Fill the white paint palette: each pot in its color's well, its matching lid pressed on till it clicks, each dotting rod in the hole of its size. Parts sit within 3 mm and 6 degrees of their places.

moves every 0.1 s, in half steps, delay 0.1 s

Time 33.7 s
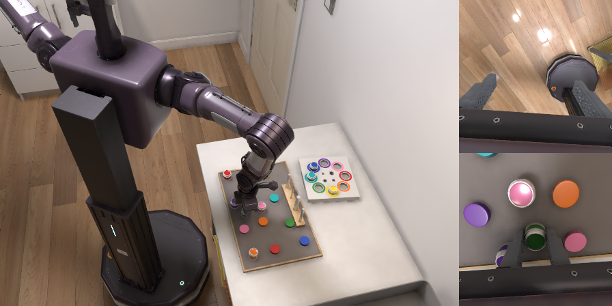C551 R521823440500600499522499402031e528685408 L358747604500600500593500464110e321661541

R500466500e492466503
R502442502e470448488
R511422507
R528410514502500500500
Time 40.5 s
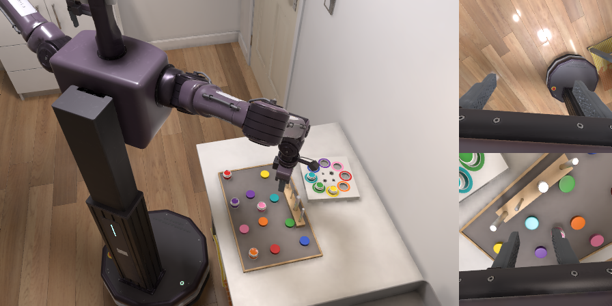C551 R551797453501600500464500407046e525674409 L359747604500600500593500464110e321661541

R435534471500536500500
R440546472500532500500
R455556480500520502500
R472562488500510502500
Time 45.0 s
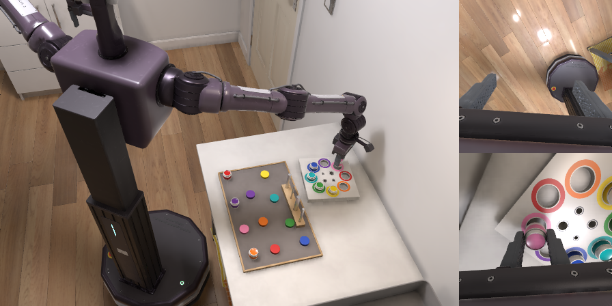C551 R612817496499600500439499421031e549715470 L359747604500600500593500464110e321661541

hold
hold
hold
R495500497
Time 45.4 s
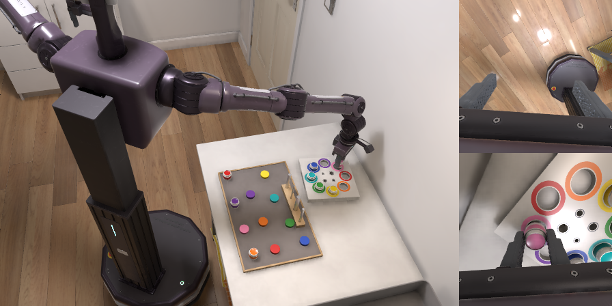C551 R612817496500600500439500421031e549715470 L359747604500600500593500464110e321661541

R495504497
R495506497
R495508497
R495508497
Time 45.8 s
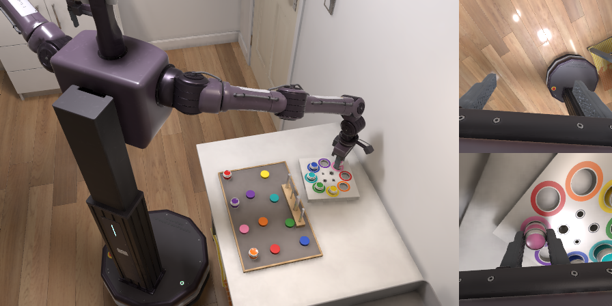C551 R612818496500600500439500421031e548716471 L359747604500600500593500464110e321661541

R495506497
R495506497
R496506499
R498506498
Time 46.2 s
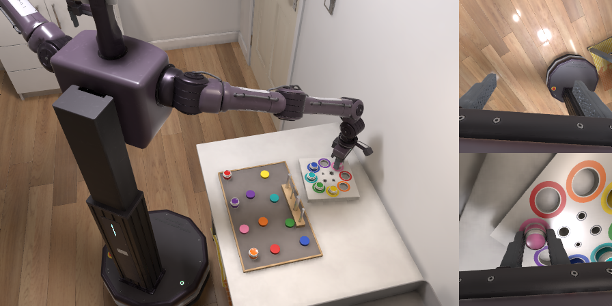C551 R612820496500600500439500421031e548718471 L359747604500600500593500464110e321661541

R498506498500500500515
R496502499500500500508
R496500499
hold
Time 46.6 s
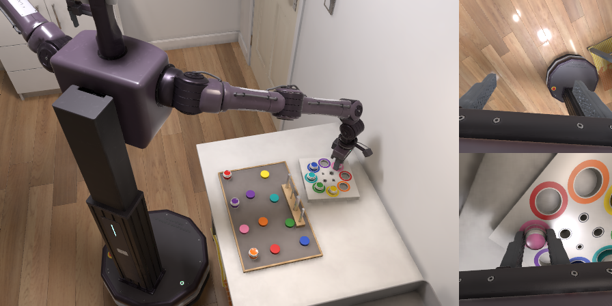C551 R612822496500600500439500421031e547719474 L359747604500600500593500464110e321661541

hold
hold
hold
hold
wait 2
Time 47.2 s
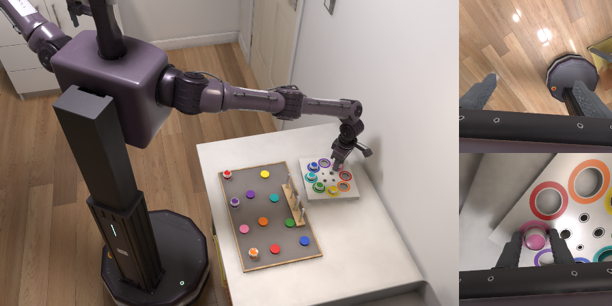C551 R612822496500600500439500421039e547720474 L359747604500600500593500464110e321661541

hold
R495496497
hold
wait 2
R496482499
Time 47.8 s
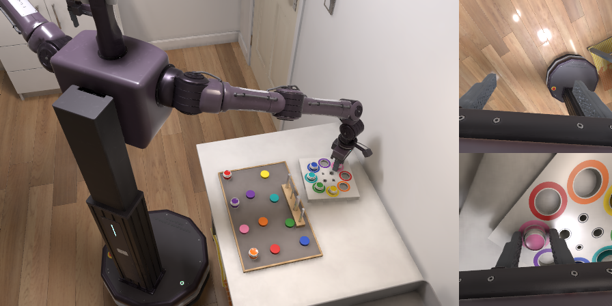C551 R612822496500600500439500421039e547719473 L359747604500600500593500464110e321661541

R494462499
R491440495
R488424488500500500507
R476414473
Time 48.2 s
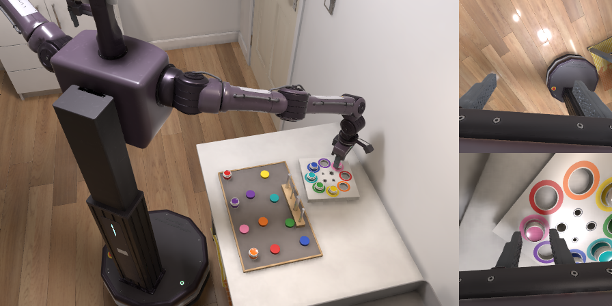C551 R612815496500600500439500421039e550713466 L359747604500600500593500464110e321661541

R462416459500502500500
R445440439500506500500
R433470423500508500500
R428490417500510502500
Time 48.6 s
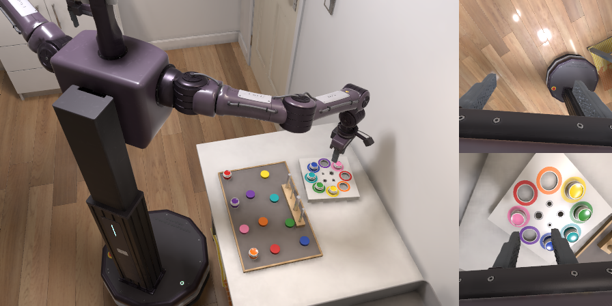C551 R604798487501600500438500422046e549703443 L359747604500600500593500464110e321661541

R426496417500510502500
R426498417500508502500e455482409
R424500416500508502500
R424500418500510500500
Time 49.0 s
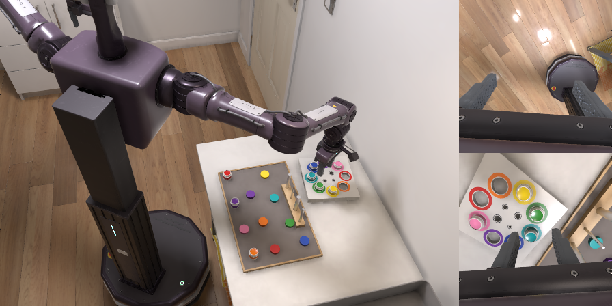C551 R588797469500600500432500426046e540697421 L359747604500600500593500464110e321661541

R424500416500510500500
R424498416500510502500e430482429
R423498414500508502500e427484438
R426498415500508500500e422480444
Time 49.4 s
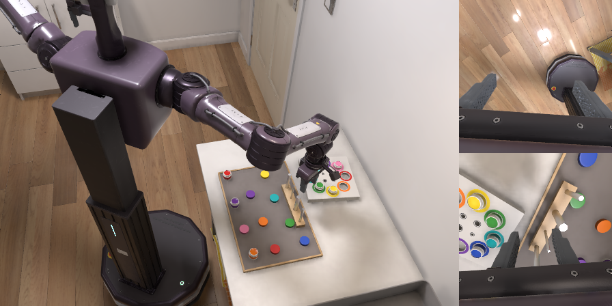C551 R572797450500600500427500432046e525692404 L359747604500600500593500464110e321661541

R426498415500510500500e416478449
R426498417500510502500e415474457
R428498419500508502500e421458471
R433498423500508500500e438442488
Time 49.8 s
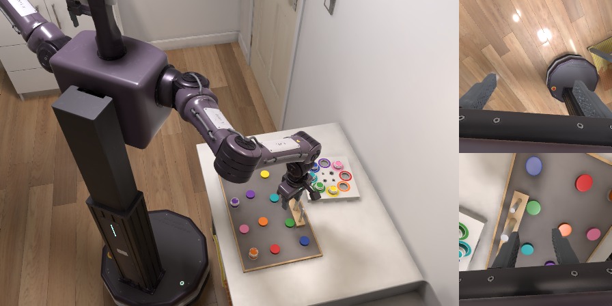C551 R555797432500600500422500437046e507687392 L359747604500600500593500464110e321661541

R439498428500508500500e470406516
R437506428500508500500e502388544
R431514427500508500500e515406550
R433526429502508500500e523448537
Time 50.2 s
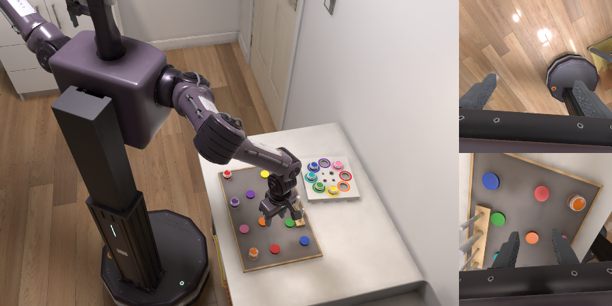C551 R541797416500600499419500442046e499669395 L358747604500600500593500464110e321661541

R443546435502506500500e540488525
R457558450500504500500e557518518
R477560469e565534517
R490552485e552538511
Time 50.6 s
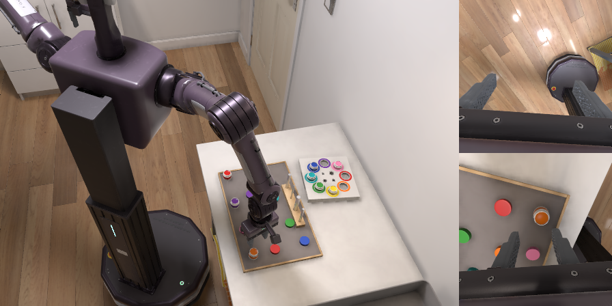C551 R528806402500600500416500446046e508664402 L358747604500600500593500464110e321661541

R495538495e529532502
R497520496
hold
hold
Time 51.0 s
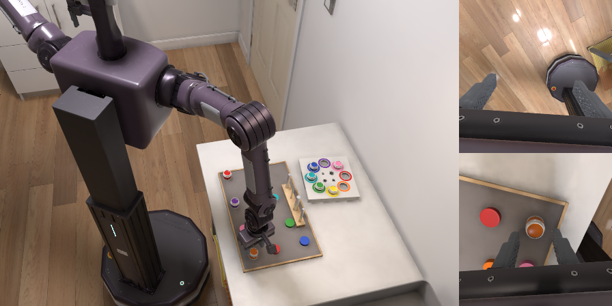C551 R527815400500600500416500446046e516671403 L359747604500600500593500464110e321661541

hold
hold
hold
hold
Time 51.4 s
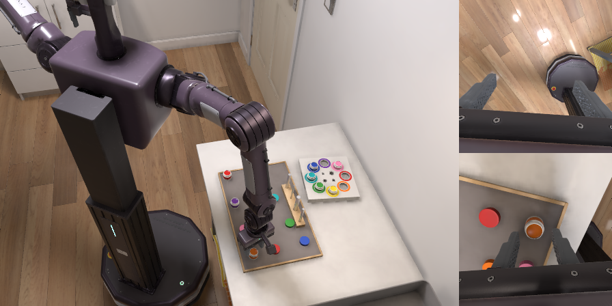C551 R527815400500600500416500446046e516671403 L358747604500600500593500464110e321661541

R500502500
hold
hold
R500504498
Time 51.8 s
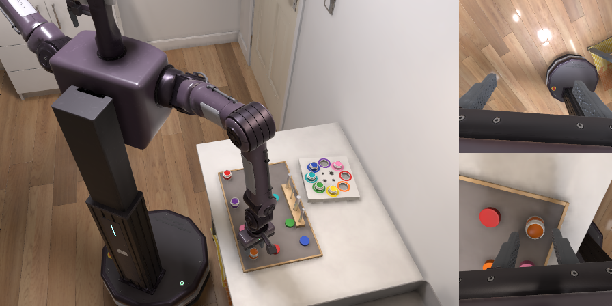C551 R527815400500600500416500446046e516671403 L359747604500600500593500464110e321661541

R502526498
R504544499500500500476e513542490
R508536497500500498500e471542464
R500520498e430534445
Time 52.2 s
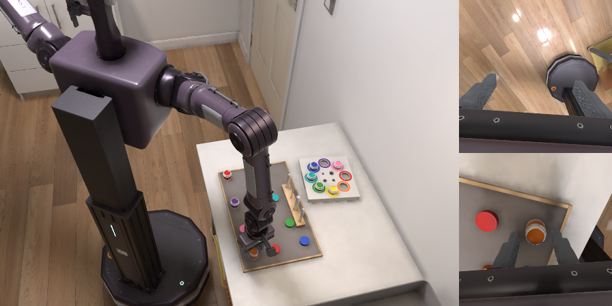C551 R528821400500600500416500446046e518676402 L358747604500600500593500464110e321661541

R492508499500500500500e446522463
Re482510488
R498500498500500502500
hold
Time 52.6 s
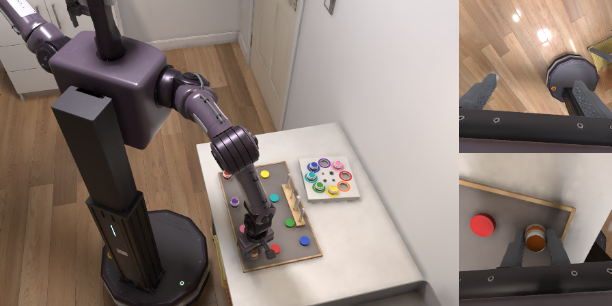C551 R527823400501600500416500446031e508681394 L358747604500600500593500464110e321661541

hold
R500500500
hold
hold
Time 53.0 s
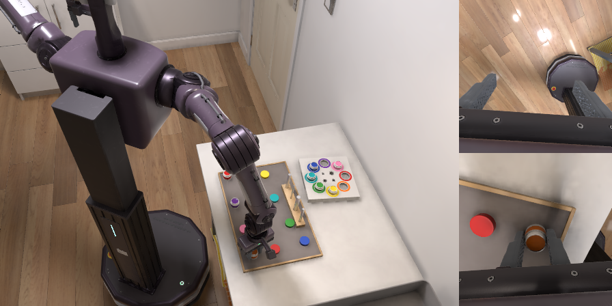C551 R527823400500600500416499446031e508681394 L359747604500600500593500464110e321661541

R502484498e507482509
R506466499e515460520
R524454501e527450533
R547448508e539448545
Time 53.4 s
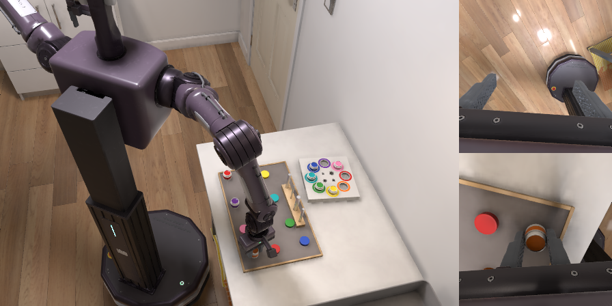C551 R528820400500600500416500446031e509677397 L359747604500600500593500464110e321661541

R573456516e543464545
R592470523
R601486526
R599496531
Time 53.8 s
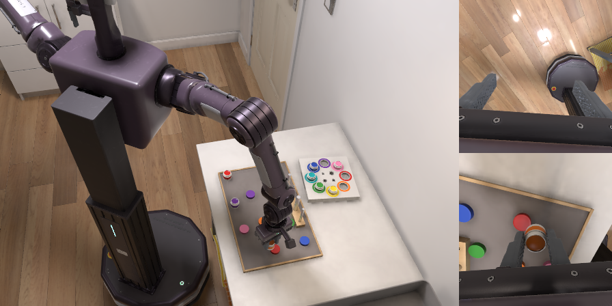C551 R540811403500600500416500446031e518669405 L358747604500600500593500464110e321660541

R598500537
R595498543
R592498550500500498500
R588500554
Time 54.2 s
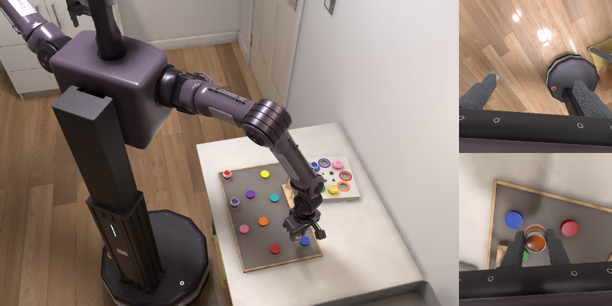C551 R565810412499600500416499446031e526675410 L359747604500600500593500464110e321661541

R585500559
R582498563
R576496570
R571494577
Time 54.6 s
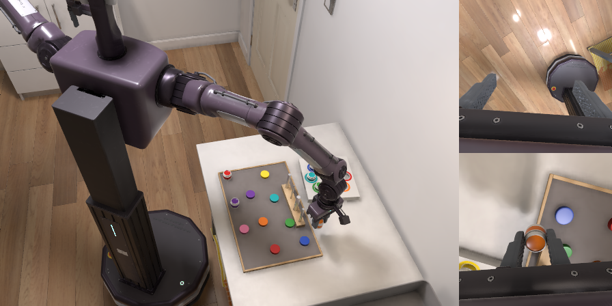C551 R585810425500600500416500446031e535682417 L359747604500600500593500464110e321661541

R568494583
R562496584
R554498585
R551502588
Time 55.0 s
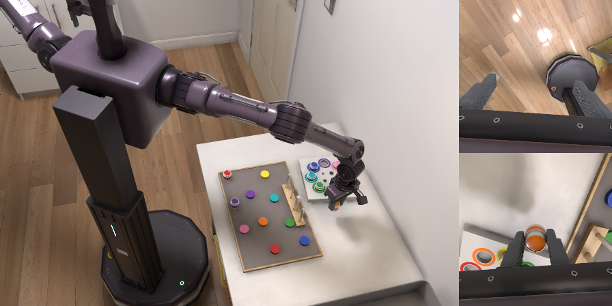C551 R601809443500600500416500446031e543692427 L359747604500600500593500464110e321661541

R545506589
R536512588
R528520573
R520526554
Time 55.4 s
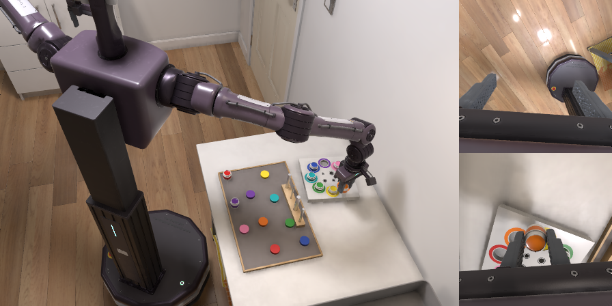C551 R611811463500600500416500446031e548706441 L359747604500600500593500464110e321661541

R512526529
R503522510
R498510500
R498502498
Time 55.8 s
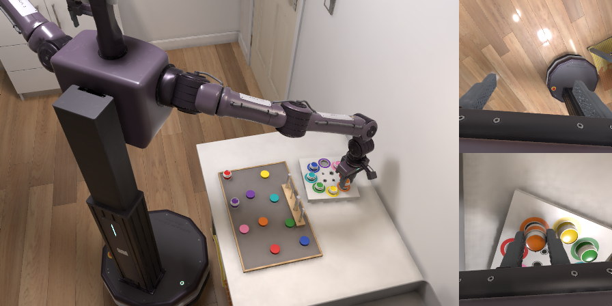C551 R615817471500600500416500446031e549715453 L359747604500600500593500464110e321661541

hold
hold
hold
hold
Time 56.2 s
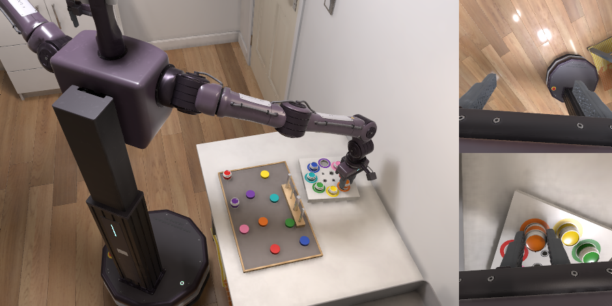C551 R615818471500600500416500446031e549716454 L359747604500600500593500464110e321661541

R496496499
R494494499
hold
hold
